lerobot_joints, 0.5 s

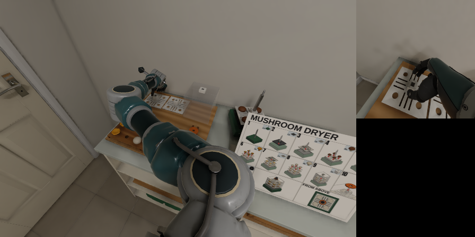R joints 83 25 106 57 -67 -37 0, 516 -737 85, 41 1 -91, 2 -100 0, 45, tips 15 17 124, 24 77 125, 6 77 125, -10 40 66, -21 39 60. Torso joints 736. Base. Head -68 45. Camera 84 -81 610, 26 -65 -71, -93 -37 0
{"j1.pos": 82.6, "j2.pos": 25.0, "j3.pos": 106.5, "j4.pos": 56.6, "j5.pos": -66.7, "j6.pos": -36.8, "j7.pos": 0.0, "grip.pos": 47, "thumb_x.pos": 15.2, "thumb_y.pos": 16.7, "thumb_z.pos": 124.4, "index_x.pos": 23.6, "index_y.pos": 77.2, "index_z.pos": 125.3, "middle_x.pos": 5.9, "middle_y.pos": 77.1, "middle_z.pos": 125.3, "ring_x.pos": -9.9, "ring_y.pos": 40.2, "ring_z.pos": 66.1, "little_x.pos": -21.4, "little_y.pos": 39.2, "little_z.pos": 59.7, "t1.pos": 736.5, "forward.pos": 0.0, "left.pos": 0.0, "turn_left.pos": 0.0, "pan.pos": -68.0, "tilt.pos": 45.0}

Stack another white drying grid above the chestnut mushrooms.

{"j1.pos": 80.2, "j2.pos": 26.0, "j3.pos": 109.1, "j4.pos": 54.2, "j5.pos": -65.9, "j6.pos": -34.3, "j7.pos": -0.4, "grip.pos": 46, "thumb_x.pos": 15.2, "thumb_y.pos": 18.2, "thumb_z.pos": 124.4, "index_x.pos": 23.5, "index_y.pos": 75.8, "index_z.pos": 125.3, "middle_x.pos": 5.9, "middle_y.pos": 75.7, "middle_z.pos": 125.3, "ring_x.pos": -9.9, "ring_y.pos": 40.2, "ring_z.pos": 66.3, "little_x.pos": -21.2, "little_y.pos": 39.4, "little_z.pos": 59.6, "t1.pos": 739.9, "forward.pos": -0.1, "left.pos": 0.0, "turn_left.pos": 0.0, "pan.pos": -68.0, "tilt.pos": 45.0}
